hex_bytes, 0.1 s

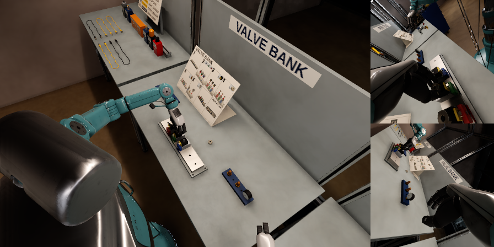R 275 804 120, 35 85 41, 1 -44 90, 30, tips 15 24 125, 24 69 125, 6 69 125. L -36 870 626, 0 100 0, -64 0 77, 18, tips 15 -31 124, 24 -64 125, 6 -64 125. Base. Camera 977, 0 79 61, 100 0 0

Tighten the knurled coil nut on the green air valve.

800800800800800800AFD8008008008008008008008008007FC8038027FA7EAA4FF757FD81A8088008008008017F2807800800800
